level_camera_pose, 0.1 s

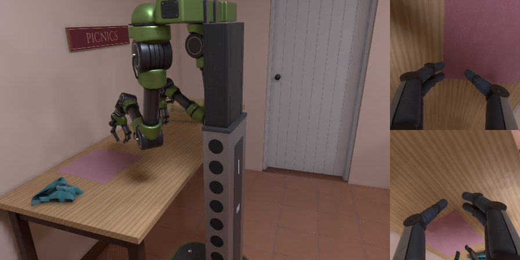R -211 540 1653, 1 100 0, 56 -1 -83, 27, tips 0 -23 146, 12 21 147, -12 21 147. L -424 585 1498, 0 100 0, -91 0 40, 35, tips 0 26 146, 12 -26 146, -12 -26 147. Base. Camera 726, -1 34 94, 100 3 0
R447635663501600500556499417027t500500500i500500500m500500500 L394646625500600500409500540035t500500500i500500500m500500500 B500500500

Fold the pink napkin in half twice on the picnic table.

R436638661500600500562500422027m500501500 L388647620500600499408500540026t500498500i500502500m500502500
